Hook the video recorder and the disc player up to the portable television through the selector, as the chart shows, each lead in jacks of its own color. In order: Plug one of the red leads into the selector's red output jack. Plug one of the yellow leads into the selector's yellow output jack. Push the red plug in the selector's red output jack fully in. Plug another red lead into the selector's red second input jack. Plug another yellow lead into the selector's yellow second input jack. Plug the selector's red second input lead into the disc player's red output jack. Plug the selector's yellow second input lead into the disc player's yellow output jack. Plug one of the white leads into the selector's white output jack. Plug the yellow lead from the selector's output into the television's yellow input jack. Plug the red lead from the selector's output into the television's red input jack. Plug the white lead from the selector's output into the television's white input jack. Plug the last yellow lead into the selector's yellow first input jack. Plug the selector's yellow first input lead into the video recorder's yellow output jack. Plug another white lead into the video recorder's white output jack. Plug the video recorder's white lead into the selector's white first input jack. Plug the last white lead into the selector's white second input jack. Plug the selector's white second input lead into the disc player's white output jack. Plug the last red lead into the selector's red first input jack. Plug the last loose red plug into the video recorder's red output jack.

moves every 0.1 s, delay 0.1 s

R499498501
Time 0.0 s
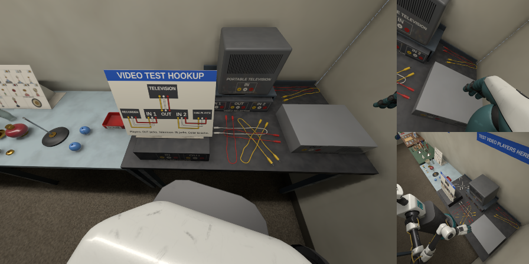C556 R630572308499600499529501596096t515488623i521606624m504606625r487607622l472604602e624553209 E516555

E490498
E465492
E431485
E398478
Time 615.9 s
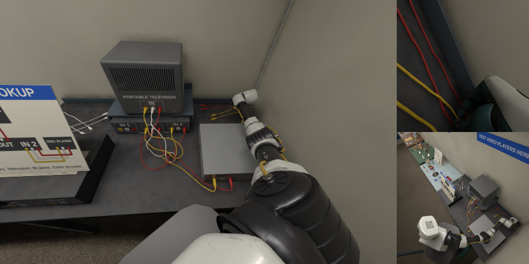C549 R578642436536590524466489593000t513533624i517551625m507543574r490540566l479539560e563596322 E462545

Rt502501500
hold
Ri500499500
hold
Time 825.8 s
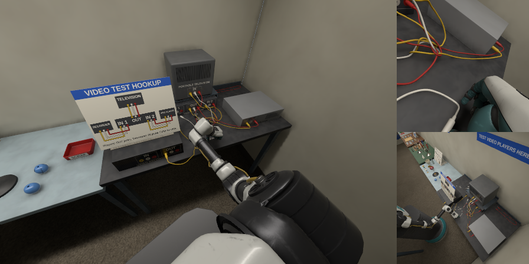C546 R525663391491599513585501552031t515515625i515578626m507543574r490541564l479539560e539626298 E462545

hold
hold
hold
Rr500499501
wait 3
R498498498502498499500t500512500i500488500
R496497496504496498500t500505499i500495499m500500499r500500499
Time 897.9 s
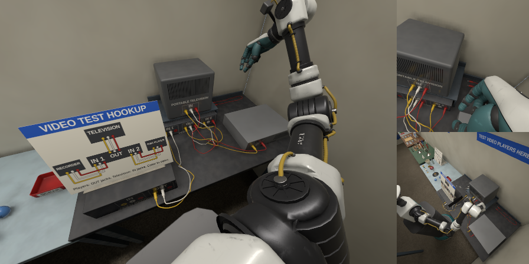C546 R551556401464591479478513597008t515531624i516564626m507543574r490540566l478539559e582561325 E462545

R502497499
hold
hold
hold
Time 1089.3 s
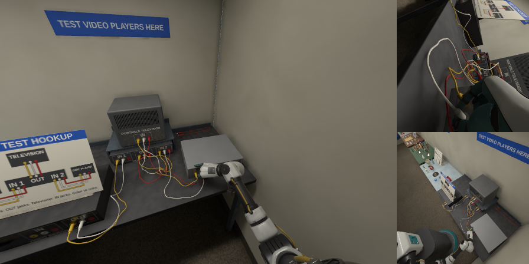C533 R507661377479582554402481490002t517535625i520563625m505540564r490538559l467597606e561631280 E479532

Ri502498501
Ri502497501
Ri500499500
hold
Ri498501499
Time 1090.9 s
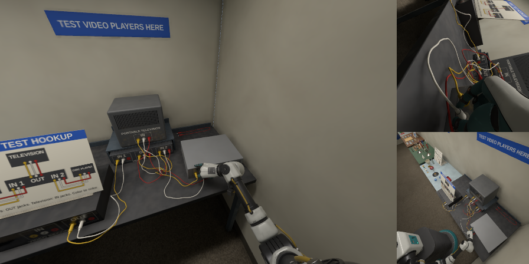C533 R507661377479582554402481490001t517536624i521563626m505540564r490538559l467597606e561631280 E479532

Rt502516495i500486495
Rt503522491i499485494
hold
Rt503520491
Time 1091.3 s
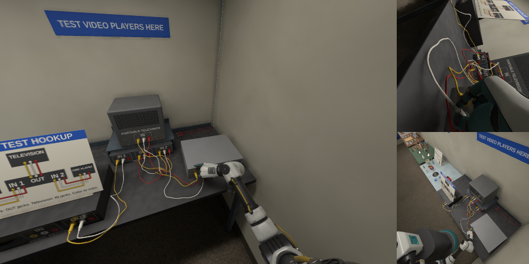C533 R507661377479582554402481490000t517542624i522562626m505540564r490538559l467597606e561631280 E479532

hold
Rt503518492i499484494
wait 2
R499505500500500497500
R499505501501500496500
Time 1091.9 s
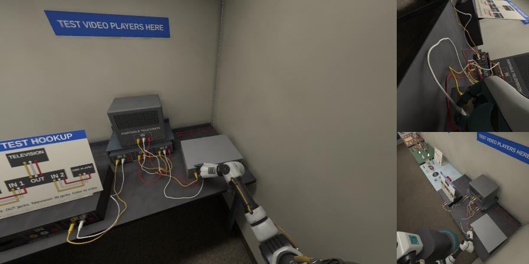C533 R507661377479582554402481490000t517543623i522563626m505540564r490538559l467598606e561631280 E479532

R499505501502500496500
R499505501502500496500
R498505502503500496500
R498505503503500496500
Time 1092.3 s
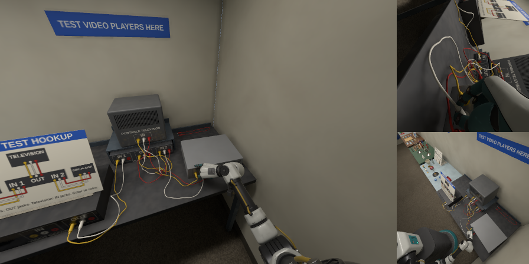C533 R508661377481580557402484489000t518543623i523563626m505540564r490538559l466597606e561632279 E479532

hold
hold
hold
hold
hold
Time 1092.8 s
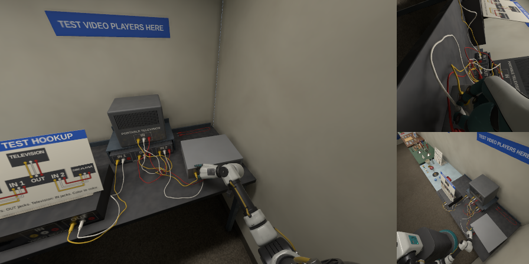C533 R507661378482578560402486489000t519543623i523563626m505540564r490538559l466597606e560632278 E479532

R499504502501500497500
R499505503504500496500
R499505503505500496500
R499505503505500496500
R498504503505500496500
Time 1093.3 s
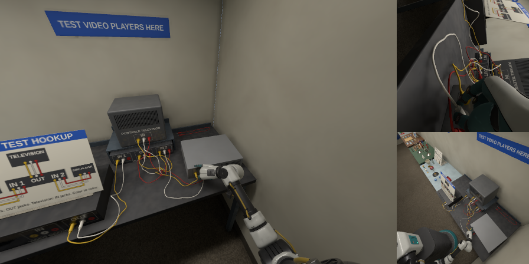C533 R508661378483575564401488488000t519543623i523564626m505540564r490538559l465596607e560633277 E479532

R498504503506500496500
hold
hold
hold
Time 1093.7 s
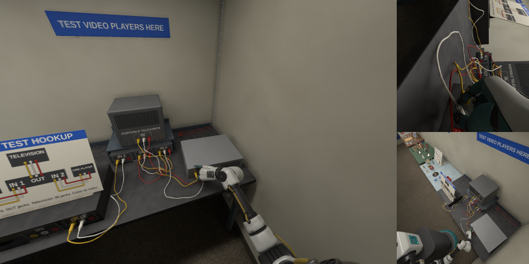C533 R508661378485571569401491488000t519544623i523563626m505540564r490538559l464595607e559634274 E479532

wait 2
R498504504501500498500
R498504504503500497500
R498504504503500497500
R498504504503500497500
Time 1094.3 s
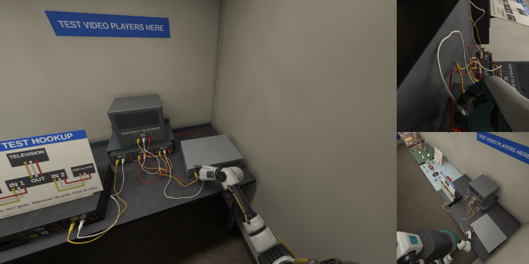C533 R508661378486570570401492488000t519544623i523563626m505540564r490538559l464595607e559634274 E479532

hold
hold
hold
hold
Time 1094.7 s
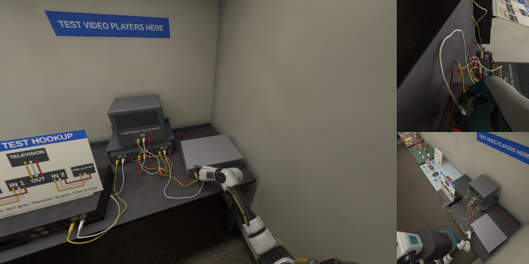C533 R508661379486569571401493488000t518544623i523563626m505540564r490538559l464594607e558635273 E479532

hold
R499503502
R499503501
R499503500499499498500
R499503499498499498500
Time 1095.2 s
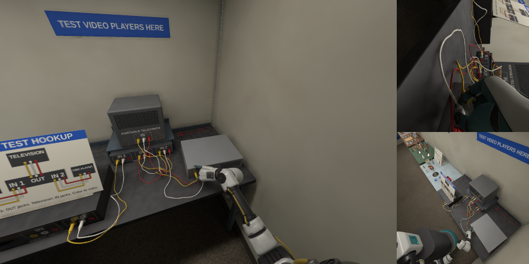C533 R508661378486568572401493488000t518544623i523563626m505540564r490538559l464594607e558635273 E479532

R500502497
R500502496498500497500
R500502495
hold
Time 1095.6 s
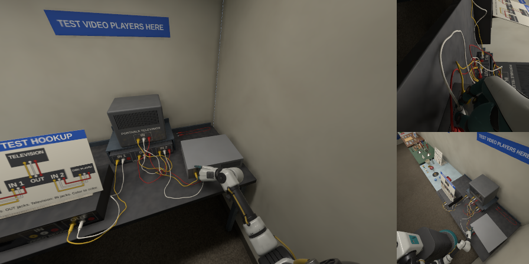C533 R508661377487570570401493488000t517544623i523563626m505540564r490538559l464594607e559635272 E479532

R500503495
hold
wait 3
R500503494
hold
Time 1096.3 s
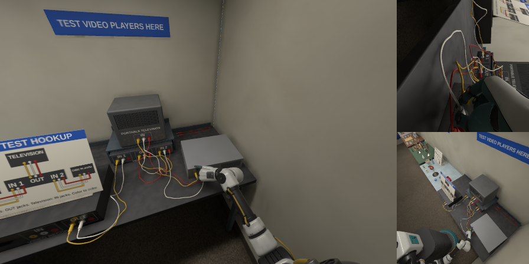C534 R508661377487570570401494488000t516544623i523563626m505540564r490538559l464594607e559635272 E479532

R501503493
R501503493
R501503493
R501503493499498498500
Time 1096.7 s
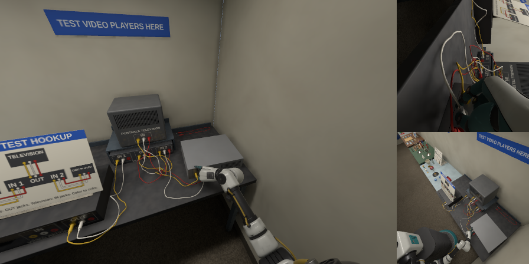C534 R508661376487570570401494488000t516544622i523563626m505540564r490538559l464594607e559635271 E479532

R501503493
R501503493
hold
hold
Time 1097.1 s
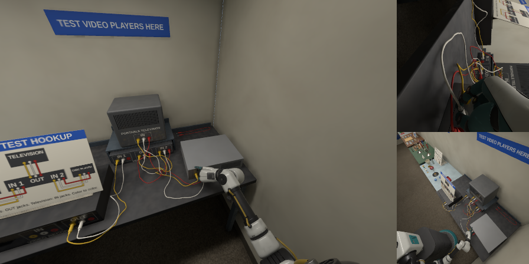C534 R509661375487570570401494487000t515545622i523563626m505540564r490538559l464595607e560635271 E479532

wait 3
R501503494
R502503493
R502503492
R502503492498498498500
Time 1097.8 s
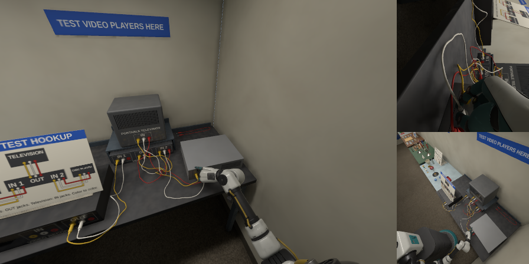C534 R509661375487570570401494487000t515545622i523563626m505540564r490538559l464595607e561635270 E479532

R502503492
R502503493
R502503493499499499500
R502503492
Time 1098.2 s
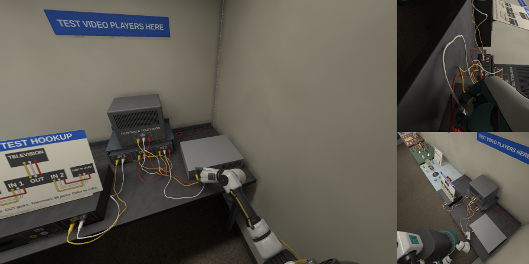C534 R509661374486570570401494486000t515545622i523563626m505540564r490538559l464595607e562634270 E479532

R502503492499498498500
R502503492
hold
R501503493
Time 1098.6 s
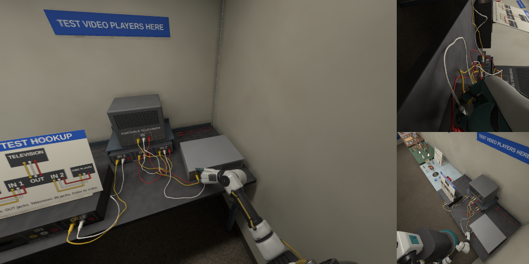C534 R510661373485570570401494485000t515545622i523563626m505540564r490538559l464595607e563634269 E479532

R501503493
hold
hold
hold
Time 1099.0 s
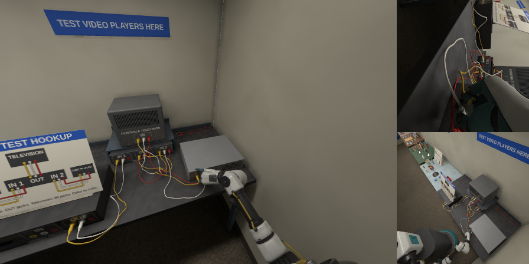C534 R510661372485570570401494485000t514545622i523563626m505540564r490538559l464595607e564634269 E479532

hold
R500503497
R499503498
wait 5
Rt498489502i500508500l503501500
Rt498483503i500507500
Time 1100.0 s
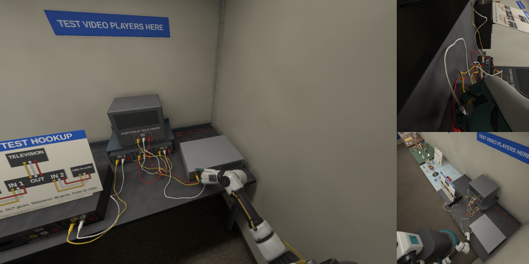C533 R510661373485570570401494485000t514544623i523564626m505540564r490538559l464595607e564634269 E479532

Rt497479502i500507499
Rt499494501i500504500
Rt501501501i501502501
Rt501507500i501499501
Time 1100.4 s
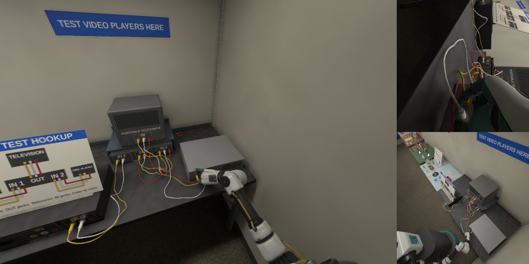C533 R510661372485570569401494485007t513533624i523569626m505540564r490538559l462595607e564634269 E479532

Rt502510499i501496501
Rt502509499
Rt500501500i500499500
Rt499496500
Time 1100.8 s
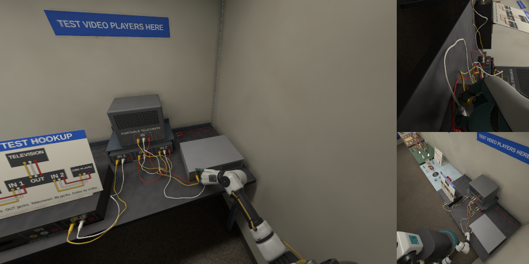C533 R510661372485570569401494485000t515543624i524566627m505540564r490538559l462596606e564634269 E479532

Rt498492500i499502500
Rt499496500
Rt500499500i500501500
R499500499t500502500
